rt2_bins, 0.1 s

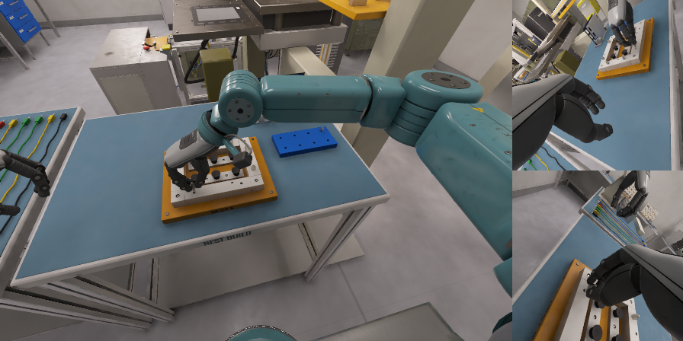R 462 49 77, 0 5 -100, 17 98 5, 3, tips 15 37 124, 24 56 125, 6 55 125. L 450 320 136, 3 -3 -100, -70 71 -4, 29, tips 15 -25 124, 23 -69 125, 6 -69 126. Base. Head -14 50. Camera 164 -19 446, 63 -16 -77, -24 -97 0

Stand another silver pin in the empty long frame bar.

0 128 129 128 127 126 128 255 128 128 128 128 128 128 128 128 128 128 128 128 128 128 128 177 128 128 128 128 128 128 128 128 128 128 128 128 128 128
